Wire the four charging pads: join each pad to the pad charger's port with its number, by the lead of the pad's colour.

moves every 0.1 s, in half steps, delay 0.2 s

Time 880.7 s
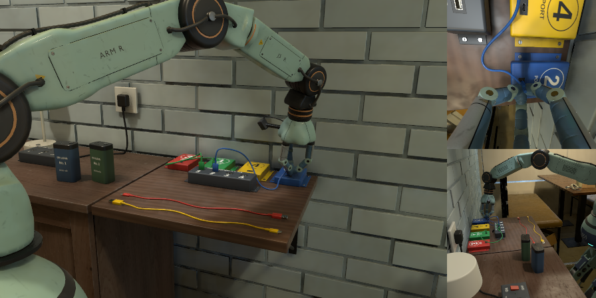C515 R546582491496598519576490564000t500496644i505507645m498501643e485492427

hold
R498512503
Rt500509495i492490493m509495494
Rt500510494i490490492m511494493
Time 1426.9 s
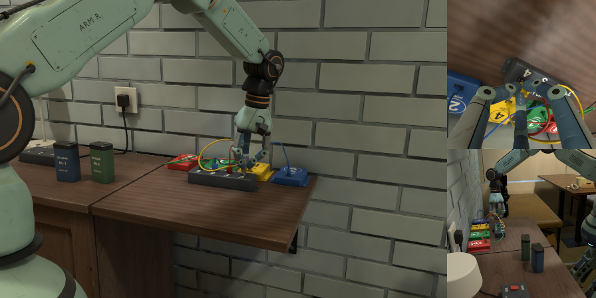C515 R515575485487599504408486537003t500492645i510505646m492504646e470472427

hold
hold
R502500501
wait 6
R500502500
hold
R500502500
hold
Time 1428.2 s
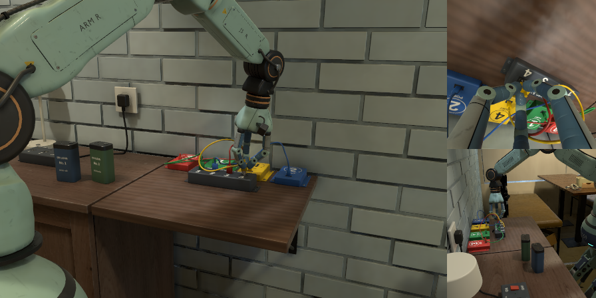C515 R515575485487599504408486537003t500492645i510505646m492504646e470472427

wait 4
R502500501500498500500
R500500503500496500500
hold
hold
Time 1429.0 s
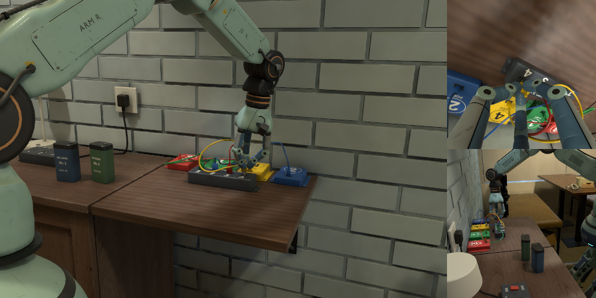C515 R516575485487599504408486536003t500492645i510505646m492504646e470473427

hold
R501502498
hold
hold
R500502500
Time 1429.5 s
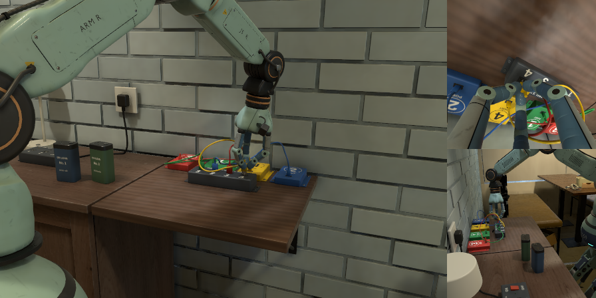C515 R516576485487599504408486536003t500492645i510505646m492504646e470473427

hold
R500502500
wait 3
R499502502
hold
R500504500
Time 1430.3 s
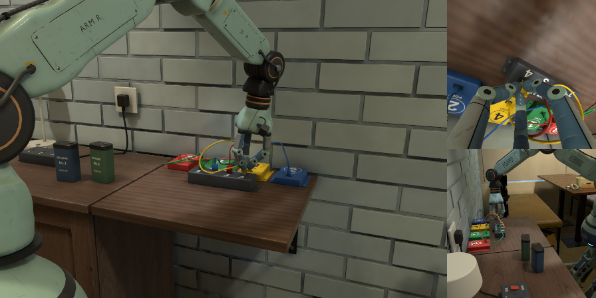C515 R516576485487599504408486536003t500492645i510505646m492504646e470473428

R500504500
R499504502
R499504502
hold
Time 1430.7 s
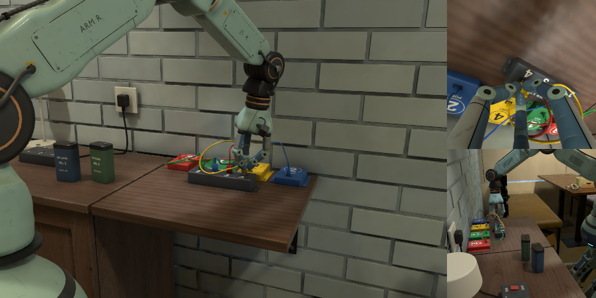C515 R515576485487599504408486536003t500492645i510505646m492504646e470473428

hold
hold
R500504500
hold
R500506497
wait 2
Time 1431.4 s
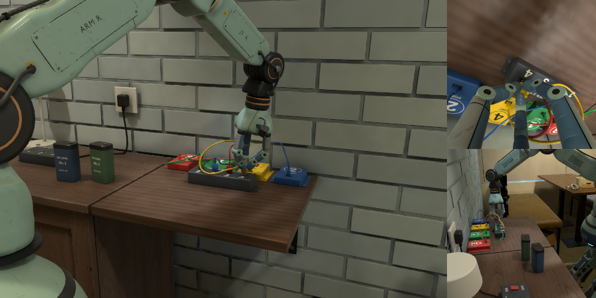C515 R515576485487599504408486536003t500492645i510505646m492503646e470473428

R500504500
hold
hold
Rt500503499i494497497m507497496
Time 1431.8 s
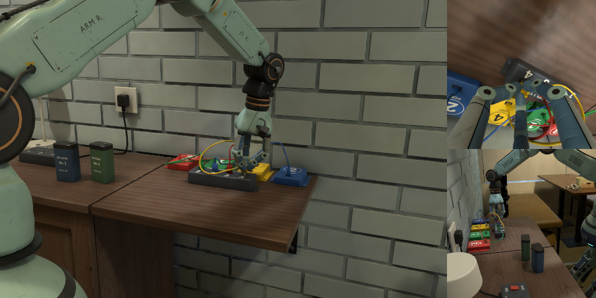C515 R516577485487599504408486536003t500492645i510505646m492503646e470473428

R500500500t500498500i498500499m501501498
Rt500492501i504503500m495504500
Rt500490501i505504501m493505501
Ri506504501m493506501
Ri504503501m496503501
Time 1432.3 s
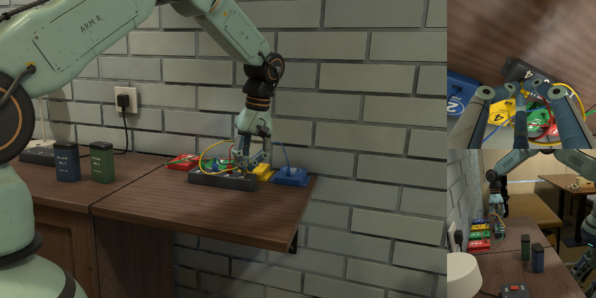C515 R516577485487599504408486536009t500488646i512506646m489505646e470473428

Ri502501500
hold
Ri499500500
R497496500500500497500
R496492499499500494500
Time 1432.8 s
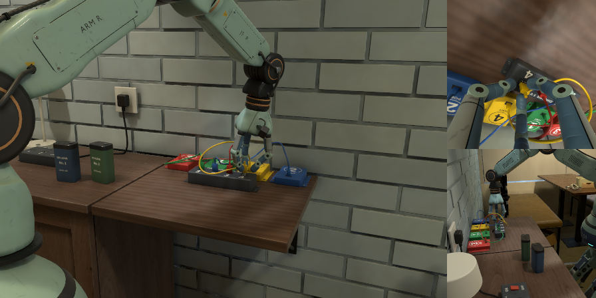C515 R516577485487599504408486536021t500482646i516509646m484509647e470473428

R494490501497500493500
R493488503497502490500
R495486504497502490500
R493488503497500493500
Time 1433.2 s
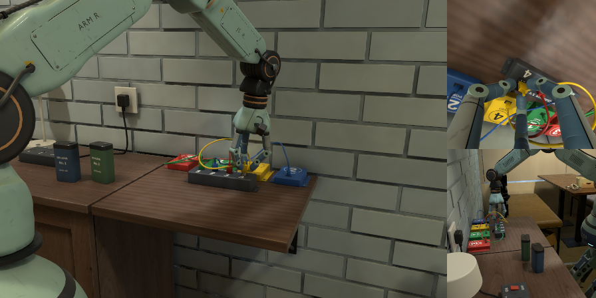C515 R515575485491600503407491536021t500482646i515509647m484509647e467470427

R497492500497500493500
R499494502
R499496502500500497500
hold
